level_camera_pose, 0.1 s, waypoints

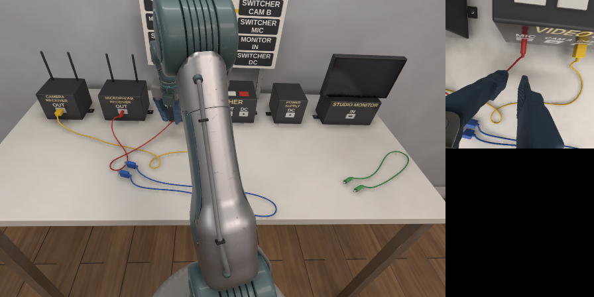R -130 557 742, 2 99 15, 98 0 -18, 23. Base. Camera 637, 4 68 73, 100 -5 0
R468639436502599515598500482023 B500500500

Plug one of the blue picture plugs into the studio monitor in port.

R467639434503598517598500479023
